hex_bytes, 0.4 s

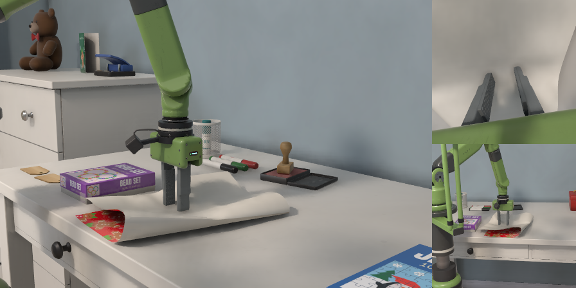R -74 302 947, 0 100 0, -62 0 78, 36. Camera 306, 0 19 98, 100 0 0

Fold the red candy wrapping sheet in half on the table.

72592061E9B380684C9C2
